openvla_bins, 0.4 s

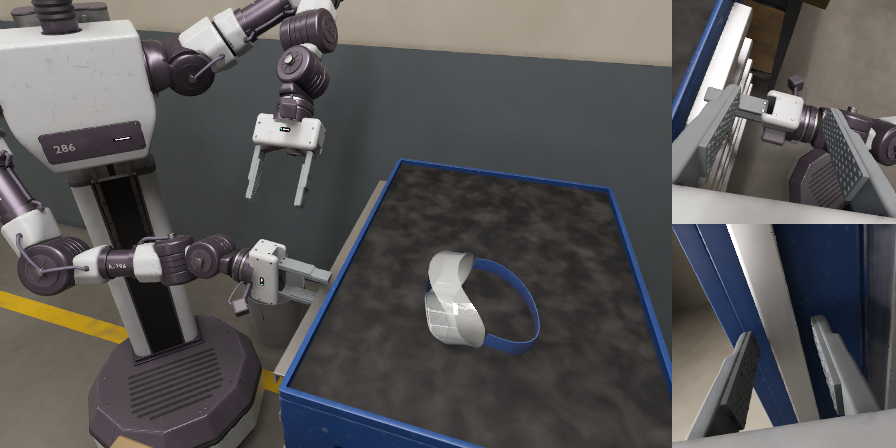R -14 114 760, 94 25 -23, -7 81 58, 47. L -100 -40 727, -19 97 -16, -96 -15 24, 74. Camera 584, -1 -83 -56

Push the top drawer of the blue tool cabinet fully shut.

128 128 128 128 128 128 115 129 128 128 128 128 128 181
